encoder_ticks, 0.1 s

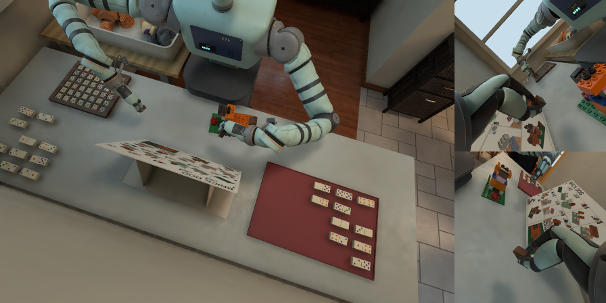R joints 63 100 -56 134 116 -45 -3, 402 -221 857, -6 4 -100, 48 88 1, 4, tips 16 27 104, 14 50 106, 6 38 52. L joints 43 56 -15 119 136 -83 -16, 419 118 902, -9 -42 -91, 2 91 -42, 4, tips 14 -27 104, 14 -50 105, 6 -38 53. Torso joints 146. Base. Camera 777 199 1597, -39 -6 -92, -30 95 6
2761,3182,1409,3575,3373,1539,2011,4,16,27,104,14,50,106,6,38,52,2533,2682,1873,3400,3592,1108,1866,4,14,-27,104,14,-50,105,6,-38,53,146,0,0,2048

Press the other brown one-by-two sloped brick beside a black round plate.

2700,3133,1451,3539,3364,1505,2021,0,16,42,99,16,33,99,6,38,52,2536,2690,1826,3363,3601,1133,1821,0,15,-42,99,16,-34,99,6,-38,53,171,0,0,2048
